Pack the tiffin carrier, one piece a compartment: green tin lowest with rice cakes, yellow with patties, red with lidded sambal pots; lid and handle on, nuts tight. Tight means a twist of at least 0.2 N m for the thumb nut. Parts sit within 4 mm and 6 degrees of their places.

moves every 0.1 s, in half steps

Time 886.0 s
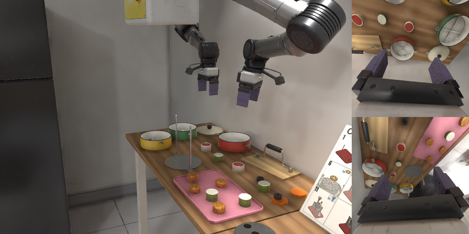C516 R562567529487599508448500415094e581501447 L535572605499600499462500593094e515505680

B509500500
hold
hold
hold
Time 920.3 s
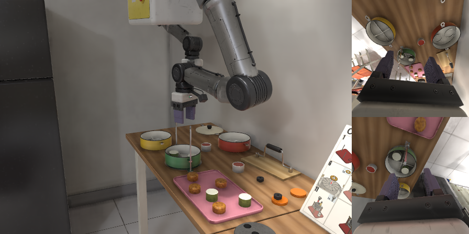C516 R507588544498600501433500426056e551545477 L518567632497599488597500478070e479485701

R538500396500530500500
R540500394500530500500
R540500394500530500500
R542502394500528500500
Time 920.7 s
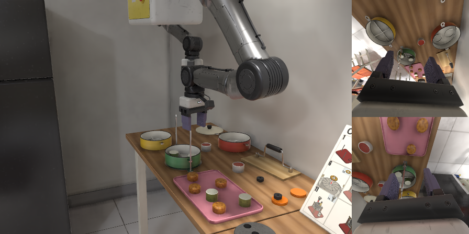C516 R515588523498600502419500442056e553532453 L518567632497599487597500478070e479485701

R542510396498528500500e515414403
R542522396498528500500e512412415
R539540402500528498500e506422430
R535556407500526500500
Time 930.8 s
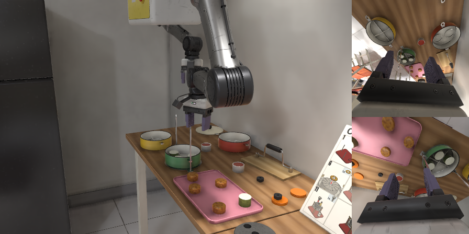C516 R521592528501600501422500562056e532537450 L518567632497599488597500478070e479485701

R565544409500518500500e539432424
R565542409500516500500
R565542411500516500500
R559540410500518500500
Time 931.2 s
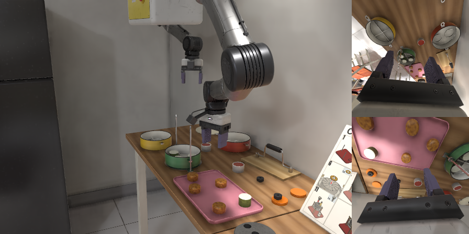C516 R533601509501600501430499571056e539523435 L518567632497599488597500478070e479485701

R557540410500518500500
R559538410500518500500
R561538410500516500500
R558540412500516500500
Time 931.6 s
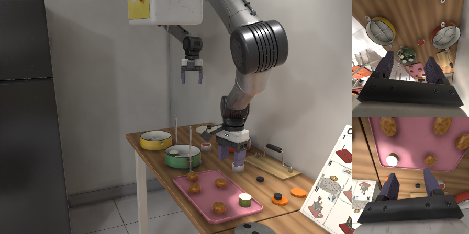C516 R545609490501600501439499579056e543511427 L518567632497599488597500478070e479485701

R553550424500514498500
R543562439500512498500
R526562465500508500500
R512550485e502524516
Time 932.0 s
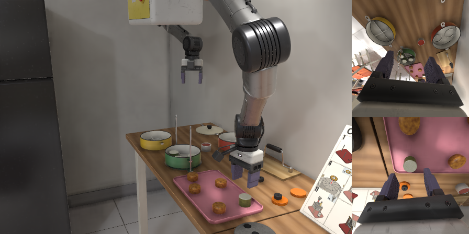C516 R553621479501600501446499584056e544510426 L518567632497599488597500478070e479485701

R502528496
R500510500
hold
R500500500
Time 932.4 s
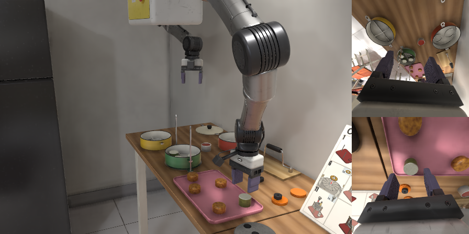C516 R553623479501600501445500584056e544512428 L518567632497599488597500478070e479485701

R500504500
R500518500
R500534502
R500546502
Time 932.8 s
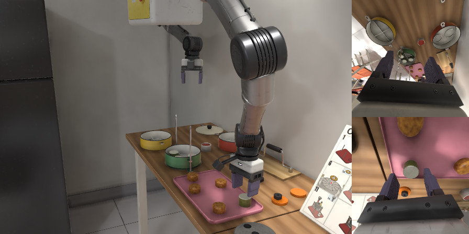C516 R553628479501600501445499584056e544515430 L518567632497599488597500478070e479485701

R500548502
R500540500
R498530498
R498516498
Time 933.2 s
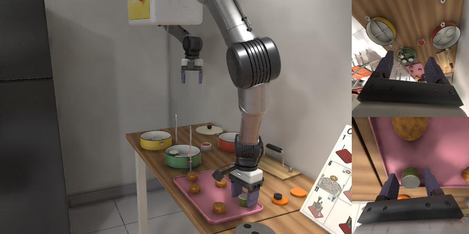C516 R553635479501600501445500584056e542520434 L518567632497599488597500478070e479485701

hold
hold
R502500500500500500479
R500500500
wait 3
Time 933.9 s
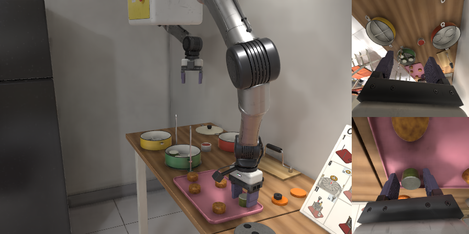C516 R553636479501600501445500584049e542521434 L518567632497599488597500478070e479485701

hold
hold
hold
R500496500
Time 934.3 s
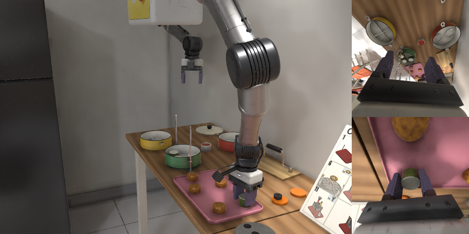C516 R553636479501600501445500584039e542521434 L518567632497599488597500478070e479485701

R500476500
R498454502500498500500
R492438515500486500500
R484434532500476500500
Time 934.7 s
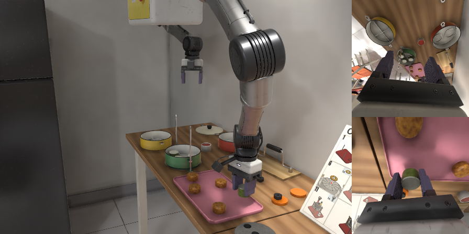C516 R551626481501600501440500580039e543516430 L518567632497599488597500478070e479485701

R486442537500476500500
R491458527500482500500
R496478514500490500500
hold
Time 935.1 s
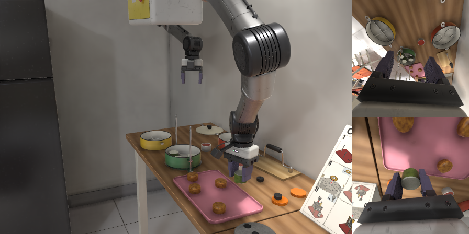C516 R550618486501600501432500573039e545513429 L518567632497599488597500478070e479485701

hold
hold
R500474500
R498444504
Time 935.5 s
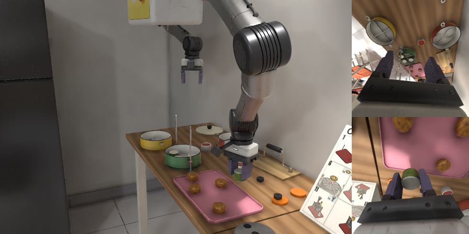C516 R550615486501600501432500573039e545512428 L518567632497599488597500478070e479485701

R495412511500498500500
R487398527500496500500
R478402550500494500500e517476494
R472418569500492500500
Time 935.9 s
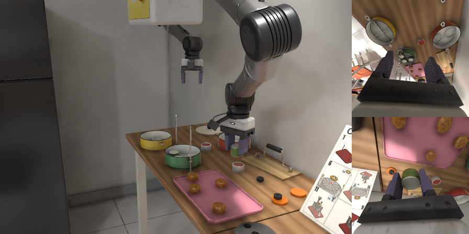C516 R547596493501600501430500571039e548504424 L518567632497599488597500478070e479485701

R466442587500490500500
R459464596500490500500
R450484605500488500500
R447494609500488500500
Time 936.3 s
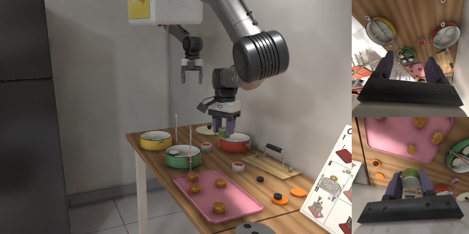C516 R538589513501600501424500565039e546517432 L518567632497599488597500478070e479485700

R447496609500488500500
R448496607500488500500
R450498605502488500500e477582600
R452500607502488502500e480574604
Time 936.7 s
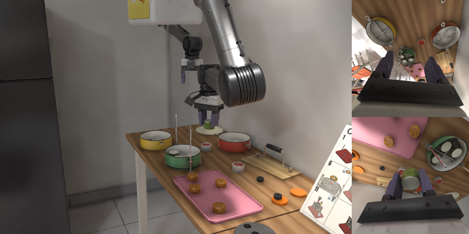C516 R528588535501600502419500559039e540536451 L518567632497599488597500478070e479485700

R452500605500488502500e478564608
R450498605500488500500
R450498605500488500500
R454502605500488500500
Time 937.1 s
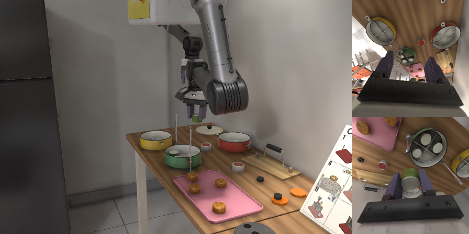C516 R518588557500600501414500552039e535548474 L518567632497599488597500478070e479485700

R456520604500488500500
R459542594502490500500
R470572567502494500500e484510567
R483596540502496500500
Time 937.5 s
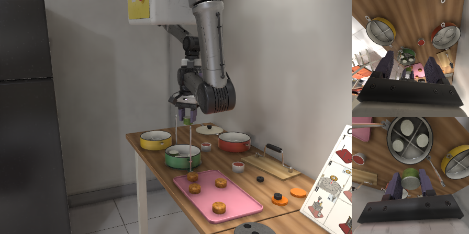C516 R511599574501600501411500546039e530553494 L518567632497599488597500478070e479485700

R494608517
R495604506
R496584498
R498560496
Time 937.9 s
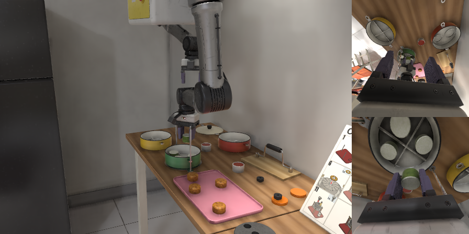C516 R510618576501600502411500546039e527553498 L518567632497599488597500478070e479485700

R500530496500500500500
R500510498
hold
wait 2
R500514496
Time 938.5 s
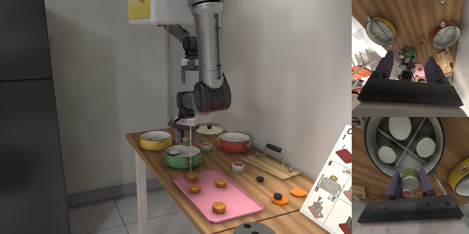C516 R510621576501600502411500546039e527553498 L518567632497599488597500478070e479485700

R503526494
R503538494
R500540498
R500538498
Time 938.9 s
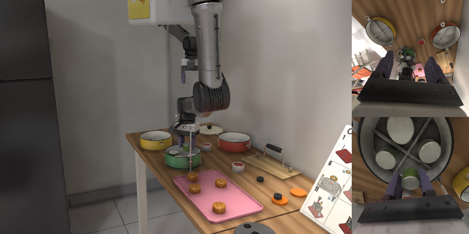C516 R511628575501600502411500546039e526553499 L518567632497599488597500478070e479485700

R500532498e503500512
R500526498
R500520500
R498512502
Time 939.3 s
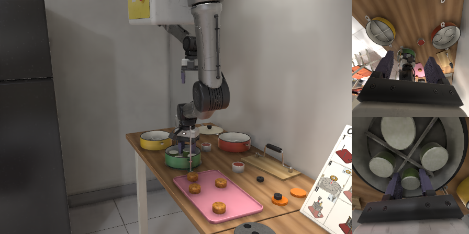C516 R511634575501600502411500546039e526553501 L518567632497599488597500478070e479485700

R500504500
hold
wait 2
R500500500500500500514
R500500500500500500506
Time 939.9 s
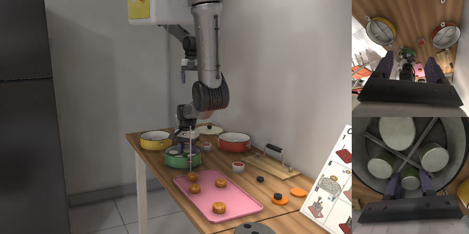C516 R510634575501600502411500546039e526553502 L518567632497599488597500478070e479485700

hold
hold
hold
hold
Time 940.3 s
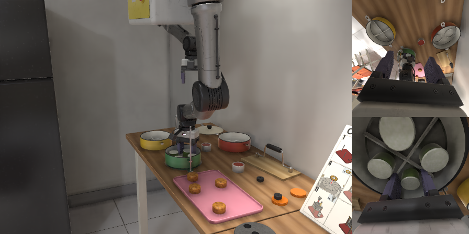C516 R510634575501600502411500546045e526553502 L518567632497599488597500478070e479485700

hold
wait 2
R500480500 L485516494502494500460
R500458498 L469534488504486500460
R500436498 L450558482504478500460
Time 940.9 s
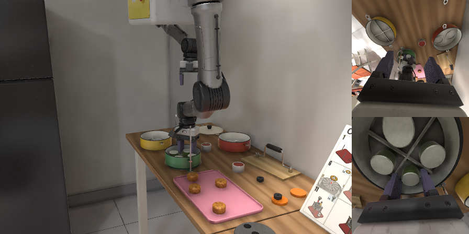C516 R511630575500600502411500546045e526553500 L516570631497599489598501482070e478487700

R502424496500498500525 L442570481504474498500
R511412491500492500500 L436578481506472499460e484548482
R520408480500486500500 L438580481508472501500
R538418468502476498500e557490460 L446584482508472501500
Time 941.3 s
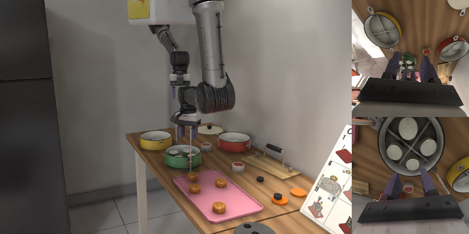C516 R512613573500600502409499541045e530552493 L503586628500600493600501501041e475497696

R547434459502466498500 L450590482506472501500
R556442454502462498500 L457596485506470501500
R554442452502462500500 L467598488506470501500
R556440452502462500500 L477596493508472501500
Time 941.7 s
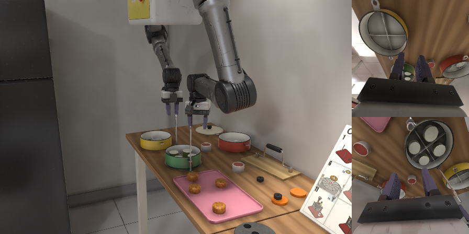C516 R522600564500600505402500517053e544548483 L494605625500600497597501522028e472510689

R556442452502462500500 L484590496506474501500
R558442454504462500500 L492570499504480500500
R556440452504460500500 L496548502504486502500e508526479
R554440452504462500500 L498524502e509512489
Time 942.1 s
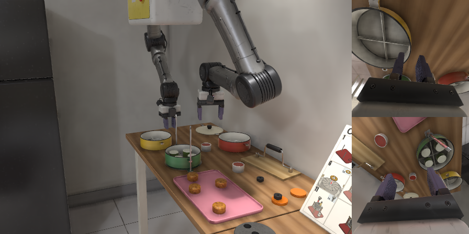C516 R533587554499600507400499490070e558540473 L492620625499600501593501536028e472519683

R552440452502462500500 L500508502e504504496
R552440454502462500500 L498500500500500500500
R552440454502462500500
R552438454504462502500
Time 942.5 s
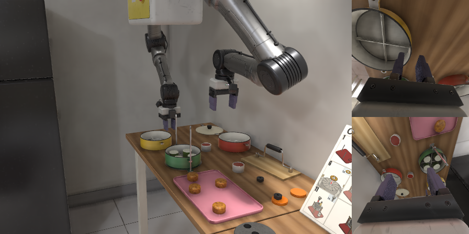C516 R544575544497600509407500464070e570528462 L492621625499600501593501537028e472520682

R552440454504462502500
R553440456502462502500
R553444458502464502500
R549458461502464502500
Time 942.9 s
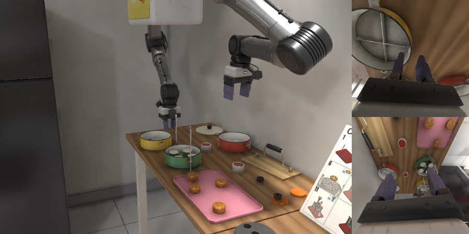C516 R554562535492599509420500440070e578512451 L492621625499600501593501537028e472520682

R541476462504462502500
R530504469504462502500
R523528478502464502500
R511542489500470502500
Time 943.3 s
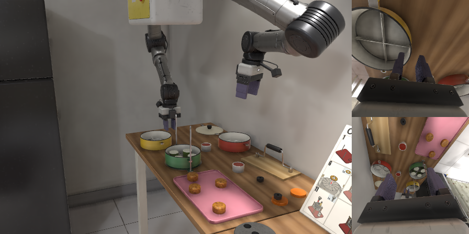C516 R561562528488599509439500421070e579503444 L492621625499600501593501537028e473520682

R505540494502476502500
R500526498
R500508498500496500500
R502500500
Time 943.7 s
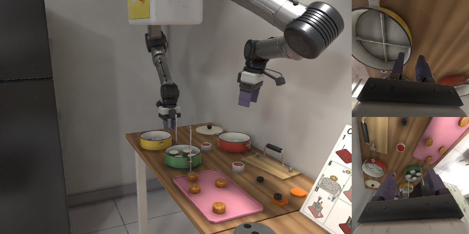C516 R561567528486599508448500415070e579503444 L492621625499600501593501537028e473520682

hold
L500502500
L500516500
L500534500
L500546500
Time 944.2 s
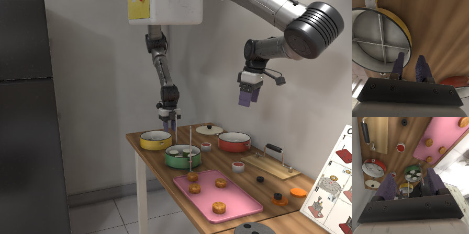C516 R561567528486599508448500415070e579503444 L492625625499600501593501537028e473522681

L500548500
L498542500
L500530500
L500514502
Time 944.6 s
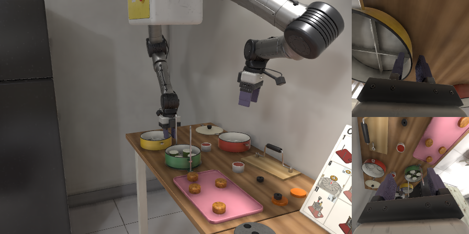C516 R561567528487599508448500415070e579503444 L492633625499600501593501537028e474526677

L500504502
hold
L500500500500500500472
hold
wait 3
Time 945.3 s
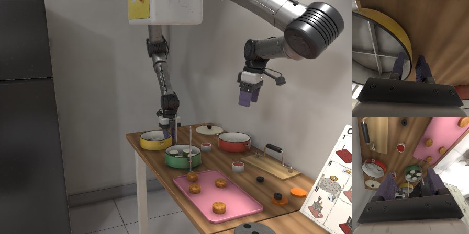C516 R561567528487599508448500415070e579503444 L492634625499600501593501537028e474526676

hold
hold
hold
hold
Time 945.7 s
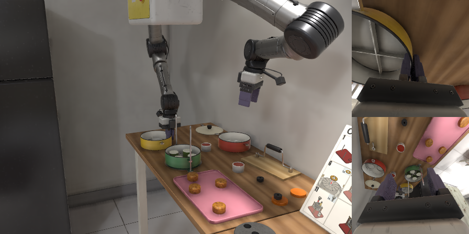C516 R561567528487599508448500415070e579503444 L492634625499600501593501537006e474526676

hold
L500496500
L502478498
L505456494
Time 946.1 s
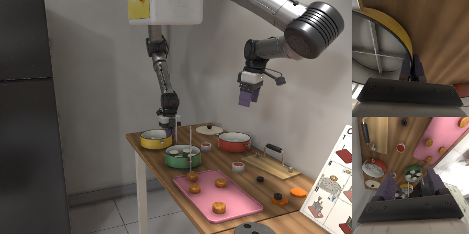C516 R561567527487599508448500415070e579503444 L492631625499600501593500537006e474526677

L512438481500506500500e507476523
L520430468500510500500e518482518
L520440468500510500500
L513458477500506502500
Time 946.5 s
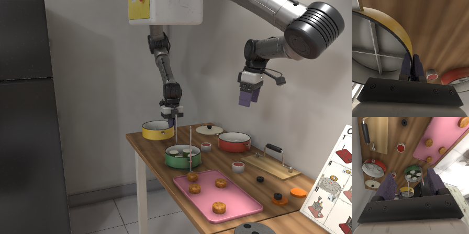C516 R561567527487599508448500415070e579504444 L495618619500600501595500532006e476522681

L505478489
L505492494498502500500
hold
hold
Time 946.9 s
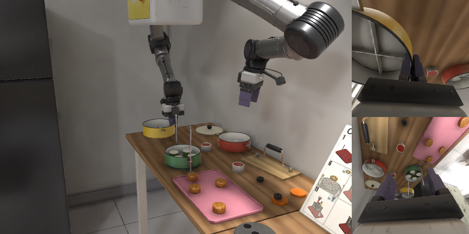C516 R561567528487599508448500415070e579504444 L496617618500600501595500531006e476521681

L498498500500500502500
hold
L500484500
L498460498
L498432500
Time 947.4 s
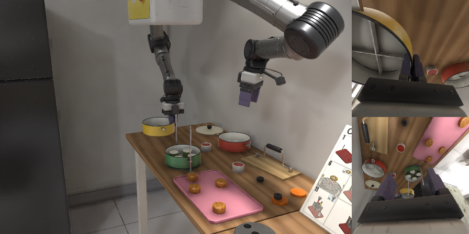C516 R561567528487599508448500415070e579504444 L496613618499600501595500531006e476520682

L500408500
L506394497
L512390485e503466523
L520398466e521488508
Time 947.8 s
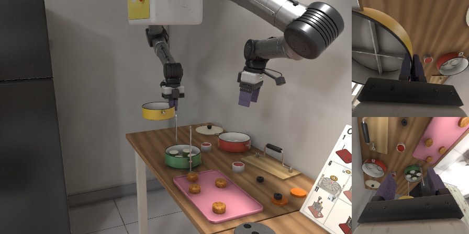C516 R561567528486599508448500415070e579503444 L497593617499600501595500531006e474512688

R500500500 L530414445e542516489
L542434428e562542467
L552452413e579560447
L559464410e588564432
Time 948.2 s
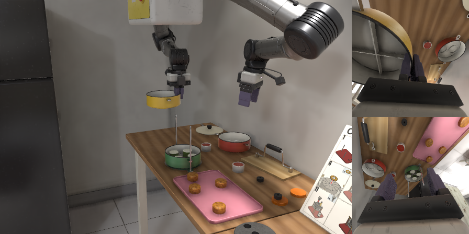C516 R561567528487599508448500415070e579504445 L504578603499600501595500531006e485519682

L559470408e589562422
L557472408e586554415
L555476406e581548411
L552496411e569540411
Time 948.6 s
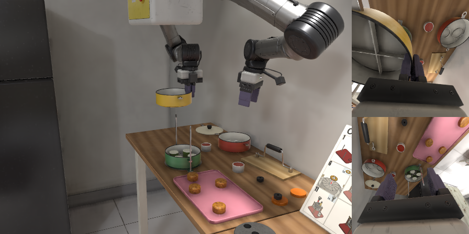C516 R561567528487599508448500415070e579504445 L516572584499600501595500531006e503531665

L548528419e549534419
L533562439e523528440
L518586468e498520466
L507588491e485514486
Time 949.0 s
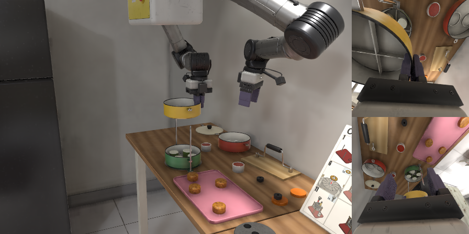C516 R561567527487599508448499415070e579504445 L523583571499600501595500531006e509537652

L502570500e487508494
L500542502
hold
L498502502
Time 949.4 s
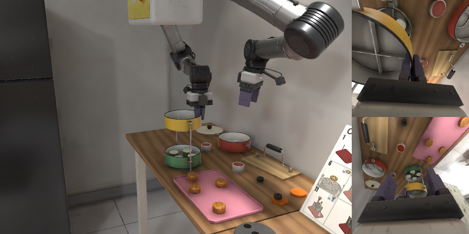C516 R561567528487599508448500415070e579504445 L523593571499600501595500531006e507538651

hold
L500500500
L500504500
L500510502500498502500
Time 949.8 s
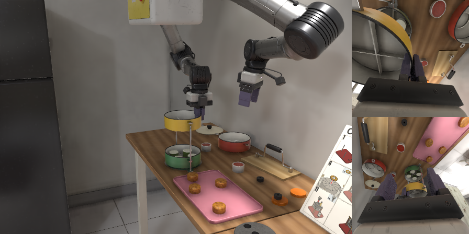C516 R561567528487599508448500415070e579504445 L523594571499600501595500531006e507538651

L498514500
L500514500
L500512500
L500512500
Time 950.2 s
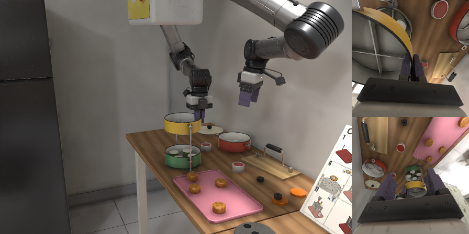C516 R561567528487599508448500415070e579504445 L523597571499600501595501531006e506539650

L500510500
hold
hold
hold
L500520500
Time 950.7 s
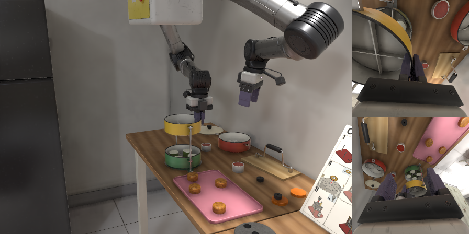C516 R561567528487599508448500415070e579504445 L523598571499600501595501531006e506539650

L500544500
L498566500
L498572498
L498570498
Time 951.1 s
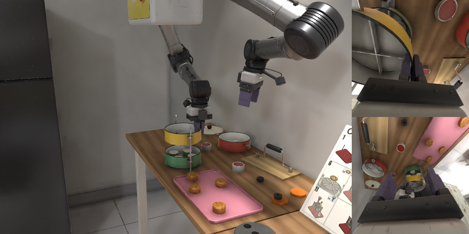C516 R561567528487599508448500415070e579504445 L523610571499600501595501532006e503541647

L500562500
L498546500
L498530500
L500514500e504500496
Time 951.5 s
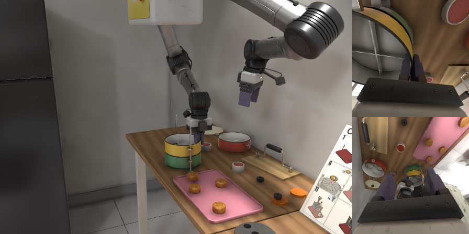C516 R561567528487599508448500415070e579504445 L523620571499600501595501531006e502543644

Le506498499
hold
hold
L498504500500500500516
hold
